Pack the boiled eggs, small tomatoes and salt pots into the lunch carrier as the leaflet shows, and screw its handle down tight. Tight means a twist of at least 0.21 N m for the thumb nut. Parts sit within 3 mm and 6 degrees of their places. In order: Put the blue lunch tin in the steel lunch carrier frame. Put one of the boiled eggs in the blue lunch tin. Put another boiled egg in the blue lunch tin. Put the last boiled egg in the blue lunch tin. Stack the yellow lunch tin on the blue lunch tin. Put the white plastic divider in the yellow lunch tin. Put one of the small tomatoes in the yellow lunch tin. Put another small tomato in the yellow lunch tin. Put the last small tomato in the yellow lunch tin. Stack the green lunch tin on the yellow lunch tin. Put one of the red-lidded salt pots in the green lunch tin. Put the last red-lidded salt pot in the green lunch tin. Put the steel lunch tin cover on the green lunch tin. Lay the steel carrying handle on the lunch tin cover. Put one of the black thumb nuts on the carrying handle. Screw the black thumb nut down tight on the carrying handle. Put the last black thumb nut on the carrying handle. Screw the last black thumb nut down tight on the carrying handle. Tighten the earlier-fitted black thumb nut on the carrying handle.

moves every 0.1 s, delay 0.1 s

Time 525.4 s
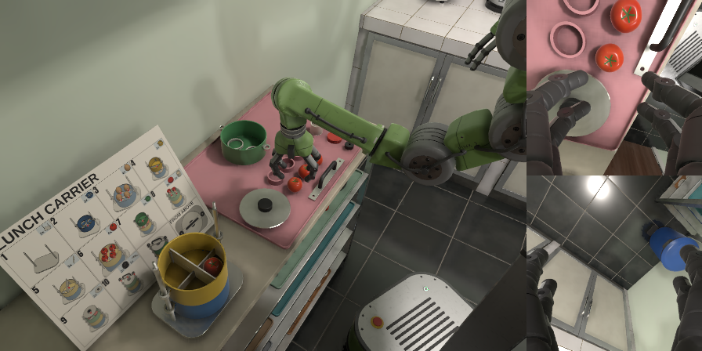C547 R677670529499600500401499488126t518426647i518574647m482574647r482426647e677625454 L517695432510599508598492479052t519534647i518466647m482466647r482534647e578639389

L499511501501500501500
hold
L500500499
hold
hold
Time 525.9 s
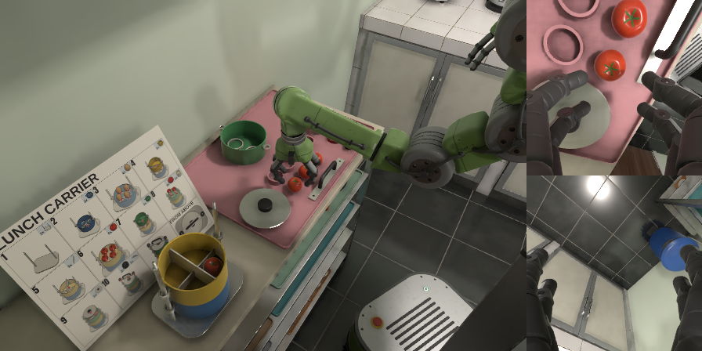C547 R676670529499600500401499488126t518426647i518574647m482574647r482426647e677625454 L517700433509599509598493479052t519534647i518466647m482466647r482534647e579641389

hold
L500500498
hold
hold
hold
